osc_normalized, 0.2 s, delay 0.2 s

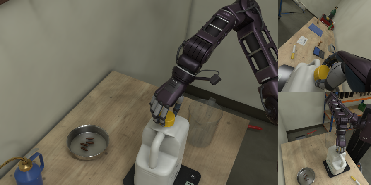R 419 -215 285, 0 0 -100, 90 44 1, 39, tips 13 13 104, 18 64 105, 3 66 105, -11 60 102, -23 61 92. Camera 730 388 934, -26 -72 -64, -95 30 6

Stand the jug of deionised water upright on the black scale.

[0.001, 0.001, 0.002, 0.000, 0.000, 0.000, -0.41, 0.000, -0.063, -0.006, 0.001, 0.057, 0.001, 0.000, 0.056, 0.001, -0.001, 0.073, 0.001, 0.000, 0.064, 0.000]
